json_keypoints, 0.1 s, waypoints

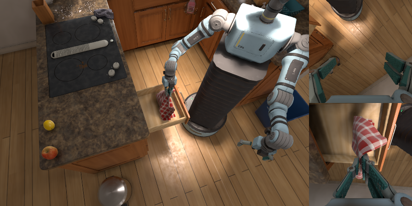R 378 -333 969, 20 9 -97, -70 71 -8, 7. L 552 212 1078, 0 0 -100, 0 100 0, 120. Camera 923 -159 1970, -39 -20 -90, -45 89 0
{"right": {"points": [353.2, -343.5, 1086.1, 387.4, -342.4, 970.3, 368.3, -323.1, 968.1]}, "left": {"points": [551.8, 211.9, 1197.7, 551.7, 282.0, 1077.8, 551.6, 142.0, 1077.7]}}

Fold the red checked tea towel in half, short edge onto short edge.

{"right": {"points": [352.0, -333.2, 1129.7, 379.9, -335.7, 1012.3, 362.2, -318.0, 1010.4]}, "left": {"points": [552.1, 211.6, 1197.3, 552.0, 281.7, 1077.4, 551.9, 141.7, 1077.3]}}
